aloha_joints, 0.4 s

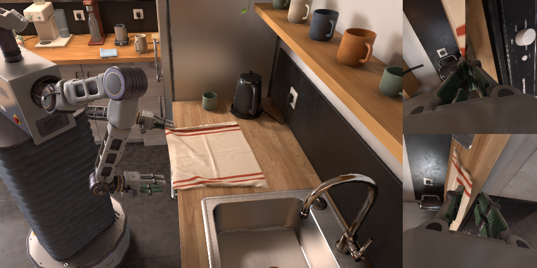R joints 153 57 98 135 123 93 -90, 160 -627 24, 80 -48 -37, -32 20 -93, 34. L joints 29 -8 -70 84 -17 -33 -47, 488 -374 23, 61 -75 -26, -16 20 -97, 2. Torso joints 386. Camera -359 -1255 898, 62 49 -61, 63 -78 1
[0.501, -0.136, -1.223, 1.457, -0.296, -0.574, -0.825, 0.01, 2.668, 1.002, 1.706, 2.358, 2.147, 1.626, -1.572, 0.30, 0.386]

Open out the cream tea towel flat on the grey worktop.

[0.503, -0.136, -1.224, 1.460, -0.293, -0.578, -0.827, 0.00, 2.693, 1.056, 1.875, 2.403, 2.358, 1.625, -1.689, 0.30, 0.385]
